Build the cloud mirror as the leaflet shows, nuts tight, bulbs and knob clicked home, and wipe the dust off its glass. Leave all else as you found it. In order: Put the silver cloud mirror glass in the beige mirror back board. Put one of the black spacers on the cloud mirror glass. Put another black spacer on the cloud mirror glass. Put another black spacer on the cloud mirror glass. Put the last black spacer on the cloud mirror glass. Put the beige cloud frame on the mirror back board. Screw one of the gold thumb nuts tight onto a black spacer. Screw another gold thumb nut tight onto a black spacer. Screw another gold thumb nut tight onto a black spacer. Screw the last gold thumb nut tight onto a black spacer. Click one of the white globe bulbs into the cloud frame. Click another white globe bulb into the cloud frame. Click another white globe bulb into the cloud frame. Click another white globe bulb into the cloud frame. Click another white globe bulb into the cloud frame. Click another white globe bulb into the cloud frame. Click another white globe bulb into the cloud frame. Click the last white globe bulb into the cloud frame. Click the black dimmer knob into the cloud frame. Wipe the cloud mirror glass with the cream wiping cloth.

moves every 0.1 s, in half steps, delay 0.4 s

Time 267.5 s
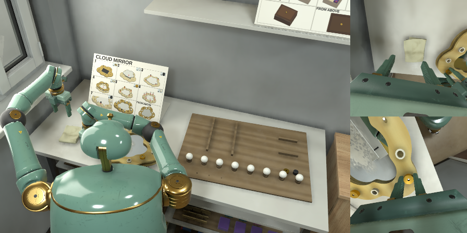C540 R413783522500600500443500418025e482745510 L371761557501600500591499460070e352711487

R500500498500498500508
hold
hold
R500498500500488500500
R500498500500468500500
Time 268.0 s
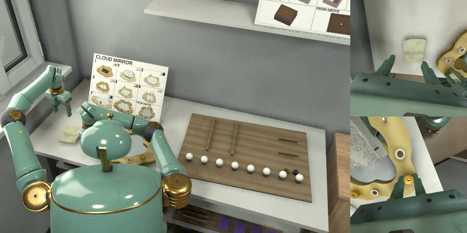C540 R413784522500600500443500418039e482745510 L371761557501600500591499460070e352711487

R502498498500442500500
R502498498500416500500
R500498498500402502500
R500498498500398500500
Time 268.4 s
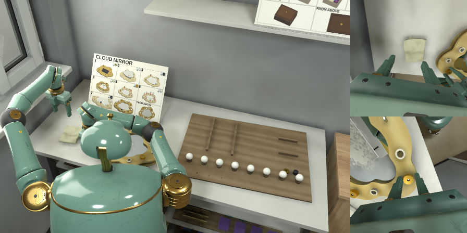C540 R413784522500600500446500416033e482745510 L371761557501600500591499460070e352711487

R500498500500396500500
R500498500500396500500
R502498498500396500500e504488500
R502498498500396500500
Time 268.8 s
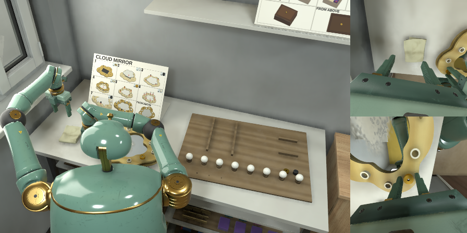C540 R413784522500600500502500400033e483742510 L371761557501600500591499460070e352711487

R500498498500396500500
R500498498500396500500
R500498498500398502500
R500498500498398500500
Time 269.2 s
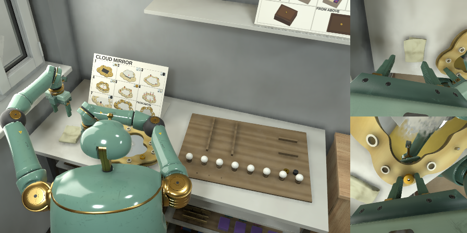C540 R413784522501600500572499431033e483738510 L371761557501600500592499460070e352711487

R500498500500396500500
R500500500500396502500
R502500498500396500500
R502498498500396500500
